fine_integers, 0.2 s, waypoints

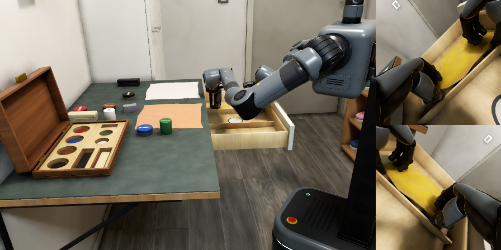R 463 -66 704, 3 -5 -100, 72 -69 6, 24, tips 17 26 123, 25 67 124, 6 66 124, -14 65 121. L 598 37 703, 3 -4 -100, -45 89 -5, 24, tips 17 -26 124, 25 -68 125, 6 -66 124, -14 -65 121. Base. Camera -193 1331 1296, 55 -73 -41, -81 -59 -4
46260,-6566,70390,28354,12158,142,2369,1692,2645,12330,2536,6719,12433,560,6610,12408,-1422,6535,12115,59841,3658,70256,-7145,30347,-749,2446,1683,-2632,12372,2546,-6837,12496,560,-6620,12432,-1416,-6472,12114,0,0,0

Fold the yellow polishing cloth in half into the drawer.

46282,-6557,70409,28352,12158,147,2543,1722,2569,12355,2562,6854,12440,560,6572,12433,-1395,6765,12124,59824,3644,70251,-7144,30351,-756,2390,1698,-2580,12381,2522,-6731,12486,560,-6699,12426,-1394,-6755,12127,-1,0,-1
